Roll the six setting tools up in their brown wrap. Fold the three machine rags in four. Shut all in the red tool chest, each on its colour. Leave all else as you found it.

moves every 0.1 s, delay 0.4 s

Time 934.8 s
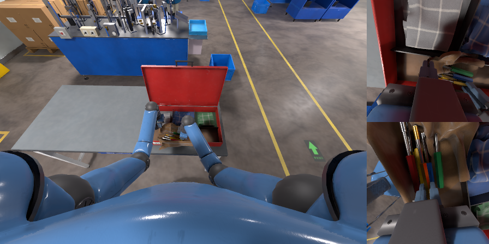C558 R500708345486599503517500599014e543647272 L457700366505600504600495499004e450643283 E500558

R500503500
R501499499
hold
R500498500
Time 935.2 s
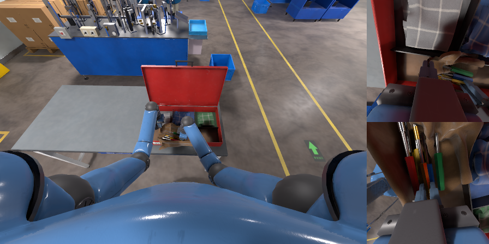C558 R499710345486599503517500599014e542647273 L457700366505600504600495499004e450643283 E500558

hold
hold
hold
R500500500500500500514
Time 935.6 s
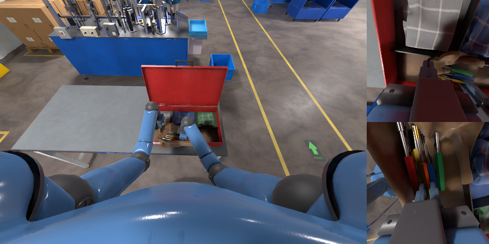C558 R499710345486599503517500599014e543647272 L457700366505600504600495499004e450643283 E500558

R500500500500500499506
R500499500
hold
hold
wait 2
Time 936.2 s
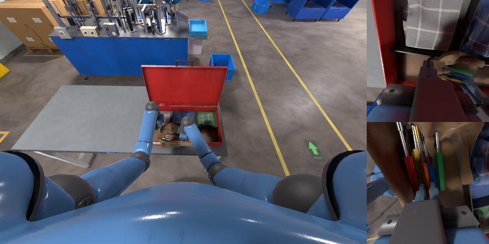C558 R499710345487599503517500599014e542647273 L457700366505600504600495499004e450643283 E500558

R500494500
R501488499
R501485499500499501500
R502483499500500501505
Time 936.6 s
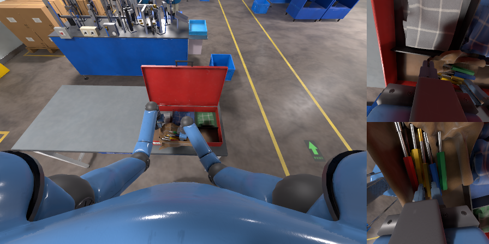C558 R499710345487599503517500599020e542647273 L457700366505600504600495499004e450643284 E500558

R504484500500502499500
R506488503499504498500
R508489508498506498500
R510489513498508498507
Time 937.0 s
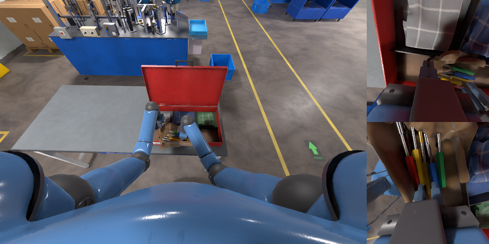C558 R499706345486599503517500599020e543647272 L457700366505600504600495499004e450643283 E500558

R510491515498509497500
R510493517498508497500
R509495516498509497500
R507497515499511497504
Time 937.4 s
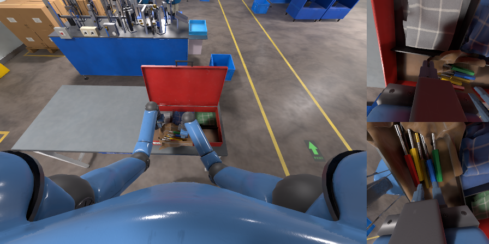C558 R502699347489599502522500597025e543647274 L457700366505600504600495499004e450643284 E500558

R505498515500513497500
R505499515500514497500
R504499514500514497500
R503500511499512497503
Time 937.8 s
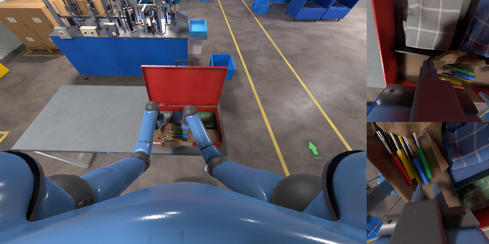C558 R506696354493600500536502593027e541644280 L457700366505600504600495499004e450643283 E500558

R502500509499509498500
R501499506500507499500
R501499503
hold
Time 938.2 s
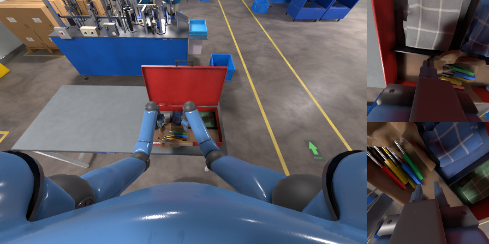C558 R508696361498600501554501584031e539641286 L457700366505600504600495499004e450643284 E500558

hold
hold
hold
R497501502500501499503 L500499500500500499500
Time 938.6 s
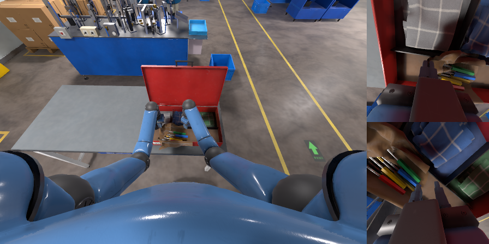C558 R509696363500600500563500578034e539639289 L457700366505600504600495499004e450643283 E500558

R495502504500501499494 L499499500500500498500
R493503505500501500500 L499499500500500496500
R492505506500502500493 L499499500500500495500
R491505507500502500500 L498499499500500495500
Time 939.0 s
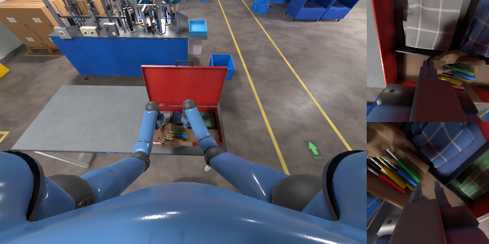C558 R509696364500600500563500578034e539639289 L457700366506600504600494499004e450643283 E500558

R491504507500502500493 L499500499500500495500
R492505506500502500493 L500500499500501496500
R492505507501502500494 L499499500500501496500
R492505507500502500500 L499499500499500495500
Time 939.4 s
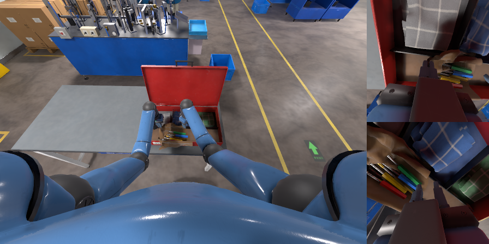C558 R506698366501600500565500576027e536637292 L457700366512599504599488499004e449643283 E500558

R492505507500502500497 L499499500499500495500
R493504507500502500500 L499500500500500495500
R494503505500502500500 L498500499500500496500
R495503504 L499500499500500497500
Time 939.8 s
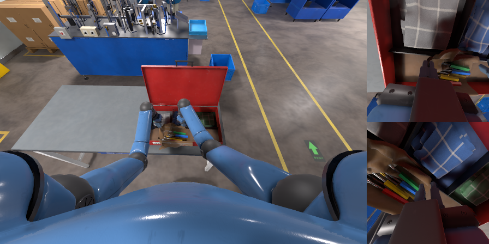C558 R502700369501600500567499574017e534633296 L456700366519598504598481498004e448643283 E500558

R497502503 L500499499500500498500
R499501501
R499500500500501500503
L500500500
